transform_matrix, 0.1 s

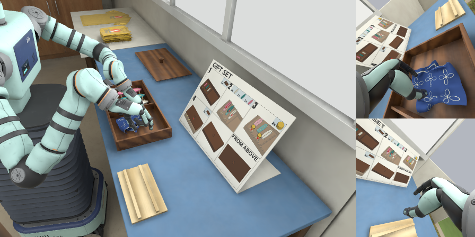R 508 -355 203, 28 -1 -96, 87 -41 26, 26, tips 12 13 105, 13 66 105, 5 37 62. L 480 -84 50, 0 0 -100, -81 59 0, 26, tips 12 -13 104, 13 -65 105, 6 -37 62. Base. Camera 522 -921 677, 13 78 -62, 99 -15 2
right matrix: 0.400 0.871 0.284 0.508 0.911 -0.413 -0.014 -0.355 0.105 0.265 -0.959 0.203; gripper: 0.026; thumb: 0.012 0.013 0.105; index: 0.013 0.066 0.105; middle: 0.005 0.037 0.062
left matrix: -0.589 -0.808 -0.003 0.480 -0.808 0.589 -0.005 -0.084 0.006 0.000 -1.000 0.050; gripper: 0.026; thumb: 0.012 -0.013 0.104; index: 0.013 -0.065 0.105; middle: 0.006 -0.037 0.062
base: 0.000 0.000 0.000

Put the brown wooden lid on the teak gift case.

right matrix: 0.400 0.872 0.284 0.508 0.911 -0.413 -0.014 -0.355 0.105 0.264 -0.959 0.203; thumb: 0.013 0.013 0.105; index: 0.012 0.066 0.105
left matrix: -0.588 -0.809 -0.002 0.484 -0.809 0.588 -0.006 -0.083 0.006 -0.002 -1.000 0.036; index: 0.013 -0.066 0.105
